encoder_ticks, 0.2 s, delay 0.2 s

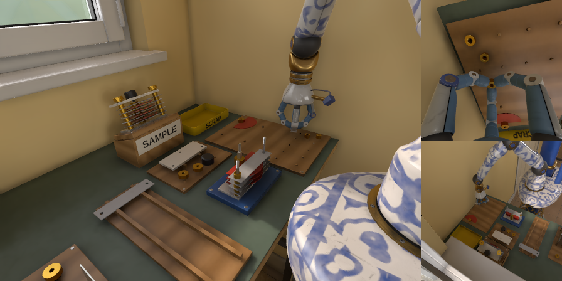R joints 38 39 -10 108 11 35 -105, 370 -325 19, 0 0 -100, 64 77 0, 10, tips 0 -13 131, 11 6 131, -12 6 132. Torso joints 504. Base. Camera 149 348 365, 56 -67 -49, -78 -62 -5
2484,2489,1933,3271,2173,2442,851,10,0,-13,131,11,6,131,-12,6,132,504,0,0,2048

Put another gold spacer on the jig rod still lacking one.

2428,2342,1905,3313,2140,2546,934,0,0,-7,128,2,2,125,-2,2,126,504,0,0,2048
